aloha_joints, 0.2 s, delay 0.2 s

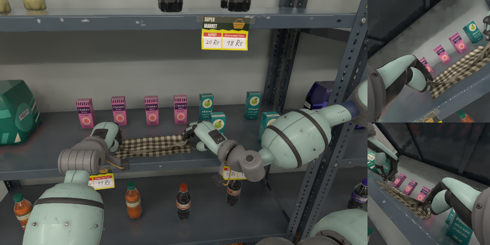R joints 120 -18 -108 96 -164 72 -60, 473 325 851, 67 45 -59, 48 33 81, 0, tips 15 40 124, 21 54 125, 4 54 125, -13 54 122. L joints -33 68 64 114 82 -49 1, 473 534 848, 59 -4 -80, -80 6 -59, 1, tips 15 -39 124, 21 -55 125, 4 -55 125, -12 -55 122. Torso joints 81. Camera -114 397 1231, 88 -9 -48, -10 -99 0
[-0.573, 1.188, 1.116, 1.998, 1.430, -0.858, 0.017, 0.01, 0.015, -0.039, 0.124, 0.021, -0.055, 0.125, 0.004, -0.055, 0.125, -0.012, -0.055, 0.122, 2.088, -0.317, -1.893, 1.673, -2.856, 1.251, -1.054, 0.00, 0.015, 0.040, 0.124, 0.021, 0.054, 0.125, 0.004, 0.054, 0.125, -0.013, 0.054, 0.122, 0.081]

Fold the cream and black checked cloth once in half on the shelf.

[-0.567, 1.134, 1.185, 2.014, 1.472, -0.942, -0.035, 0.08, 0.015, -0.034, 0.125, 0.021, -0.059, 0.125, 0.004, -0.059, 0.125, -0.012, -0.060, 0.122, 2.101, -0.292, -1.860, 1.767, -2.848, 1.325, -1.062, 0.10, 0.015, 0.033, 0.124, 0.021, 0.060, 0.126, 0.004, 0.060, 0.125, -0.013, 0.061, 0.122, 0.081]
